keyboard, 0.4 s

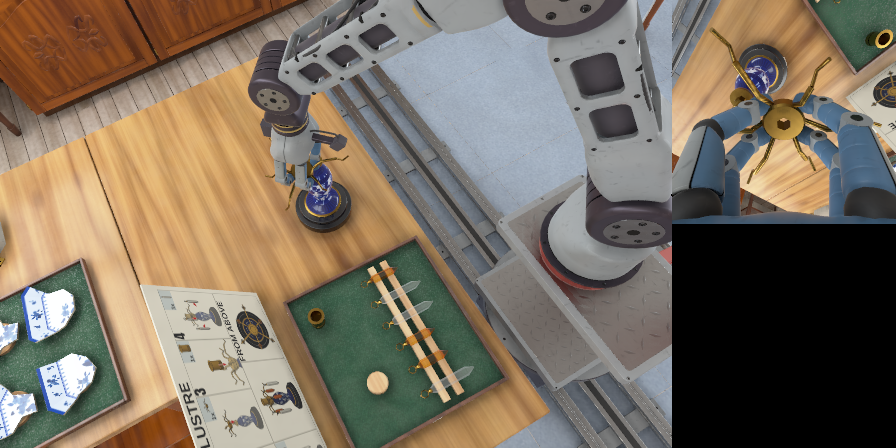R -127 775 498, -2 100 3, -28 3 -96, 19, tips 19 -18 146, 18 17 146, -18 17 146, -18 -18 146. Base. Camera 1037, -7 89 44, 100 8 0

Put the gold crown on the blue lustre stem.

> a13 f11 w56 k3 e4 l2 x15
